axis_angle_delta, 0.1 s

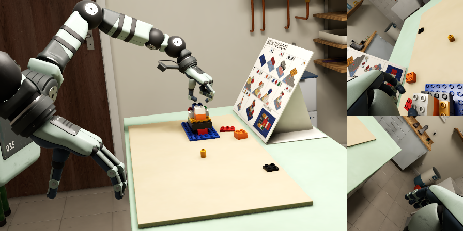R 463 -371 214, 0 0 -100, 98 21 0, 81, tips 13 -10 103, 18 89 104, 3 89 105, -11 90 102. L 481 496 116, -1 -4 -100, -93 38 -1, 20, tips 14 -17 90, 14 -61 91, 5 -38 54, -8 -36 47. Base. Camera 748 -957 490, -23 93 -27, 97 22 -8

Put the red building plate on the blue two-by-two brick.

right position: 0.1 0.0 -0.1; rotation: 0.88 0.47 0.05 0.1
left position: 1.7 0.6 0.2; rotation: 0.00 0.01 1.00 7.5; gripper: 2.3; thumb: -0.1 0.2 0.0; index: -0.1 -0.2 0.0; middle: 0.0 0.1 0.5; ring: 0.0 0.1 0.3
base: 0.0 0.0 0.0
